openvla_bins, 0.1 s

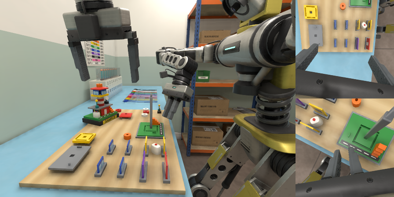R 77 64 558, -38 92 -6, -57 -18 80, 18. L -85 -50 315, 6 89 46, 97 6 -25, 110. Base. Camera 274, 0 -98 -22

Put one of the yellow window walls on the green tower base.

126 129 117 125 107 126 41 128 128 128 128 128 128 255 128 128 128
